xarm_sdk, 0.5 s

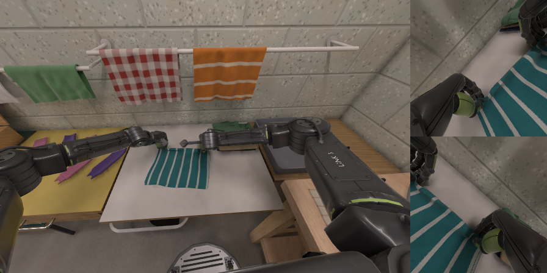R 564 -67 24, 5 0 -100, 100 -2 5, 2, tips 16 40 123, 21 58 125, 4 56 125, -12 58 121, -27 57 109. L 605 140 26, 5 -1 -100, -92 38 -5, 0, tips 15 -42 122, 21 -56 125, 4 -55 124, -13 -53 121, -28 -55 110. Base. Head -8 45. Camera 105 -11 587, 70 -10 -71, -14 -99 0
right.set_servo_cartesian([564.1, -67.3, 24.2, 176.9, -0.1, 88.7])
right.set_gripper_position(14)
right.move_thumb(15.9, 40.3, 123.3)
right.move_index(20.6, 57.5, 125.1)
right.move_middle(3.7, 56.3, 125.0)
right.move_ring(-12.2, 58.2, 121.4)
right.move_little(-27.3, 57.2, 109.4)
left.set_servo_cartesian([605.1, 140.4, 26.4, -177.1, 0.4, -112.2])
left.set_gripper_position(0)
left.move_thumb(15.2, -42.3, 122.3)
left.move_index(21.2, -56.0, 124.8)
left.move_middle(4.1, -55.3, 124.2)
left.move_ring(-12.7, -52.7, 121.3)
left.move_little(-27.7, -54.7, 109.6)
base.move(0.0, 0.0, 0.0)
head.move(-8.0, 45.0)

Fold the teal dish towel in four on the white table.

right.set_servo_cartesian([580.1, -71.1, 25.2, 176.8, -0.1, 88.6])
right.set_gripper_position(247)
right.move_thumb(15.2, 25.7, 124.0)
right.move_index(20.8, 68.7, 125.1)
right.move_middle(3.7, 68.6, 125.1)
right.move_ring(-12.2, 69.2, 121.3)
right.move_little(-27.3, 71.4, 109.5)
left.set_servo_cartesian([621.9, 137.7, 27.3, -177.0, 0.5, -112.2])
left.set_gripper_position(235)
left.move_thumb(15.2, -26.2, 124.5)
left.move_index(20.8, -67.5, 125.6)
left.move_middle(4.0, -68.2, 125.2)
left.move_ring(-12.7, -68.5, 121.3)
left.move_little(-27.9, -70.8, 109.6)
head.move(-8.1, 45.0)
